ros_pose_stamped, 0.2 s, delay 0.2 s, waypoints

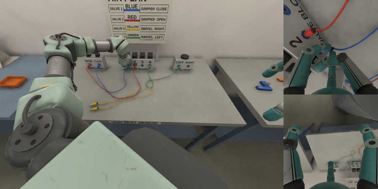R 363 -120 385, 0 0 -100, 0 100 0, 142, tips 0 -82 147, 71 41 147, -71 41 147. L 567 549 62, 32 23 -92, -75 -53 -40, 18, tips 0 -28 102, 11 0 143, -12 -1 143. Base. Head 36 49. Camera 88 48 541, 52 39 -76, 59 -80 0
right_pose: {position: {x: 0.3634, y: -0.1204, z: 0.3850}, orientation: {x: -0.001, y: -1.000, z: 0.000, w: 0.002}}
right_gripper: {position: 0.1421}
right_thumb: {thumb_x: 0.0000, thumb_y: -0.0818, thumb_z: 0.1467}
right_index: {index_x: 0.0707, index_y: 0.0408, index_z: 0.1467}
right_middle: {middle_x: -0.0707, middle_y: 0.0408, middle_z: 0.1467}
left_pose: {position: {x: 0.5668, y: 0.5487, z: 0.0621}, orientation: {x: -0.870, y: 0.450, z: -0.093, w: 0.180}}
left_gripper: {position: 0.0179}
left_thumb: {thumb_x: 0.0000, thumb_y: -0.0278, thumb_z: 0.1022}
left_index: {index_x: 0.0112, index_y: -0.0004, index_z: 0.1434}
left_middle: {middle_x: -0.0118, middle_y: -0.0010, middle_z: 0.1434}
base: {forward: 0.0000, left: 0.0000, turn_left: 0.000}
head: {pan: 0.637, tilt: 0.860}

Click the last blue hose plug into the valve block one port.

right_pose: {position: {x: 0.3624, y: -0.1203, z: 0.3847}, orientation: {x: -0.001, y: -1.000, z: -0.001, w: 0.001}}
right_index: {index_x: 0.0707, index_y: 0.0407, index_z: 0.1468}
right_middle: {middle_x: -0.0707, middle_y: 0.0407, middle_z: 0.1468}
left_pose: {position: {x: 0.5764, y: 0.5558, z: 0.0641}, orientation: {x: -0.868, y: 0.452, z: -0.095, w: 0.182}}
left_gripper: {position: 0.0099}
left_thumb: {thumb_x: 0.0000, thumb_y: -0.0279, thumb_z: 0.1015}
left_index: {index_x: -0.0056, index_y: 0.0007, index_z: 0.1346}
left_middle: {middle_x: 0.0051, middle_y: 0.0014, middle_z: 0.1338}
base: {forward: 0.0000, left: 0.0001, turn_left: 0.000}
